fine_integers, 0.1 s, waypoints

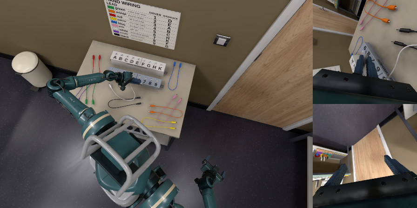R 410 -329 99, 71 0 -71, 0 100 0, 110. L 420 375 128, 66 -48 -57, -48 31 -82, 11. Base. Camera 63 -134 1344, 26 24 -93, 74 -68 3
40984,-32921,9856,-44,23554,14,11000,41998,37530,12821,-11618,21847,-11568,1054,0,0,0

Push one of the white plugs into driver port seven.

40992,-32919,9855,-58,23618,-37,11000,42658,37512,12510,-10175,22850,-10224,2,-11,20,4
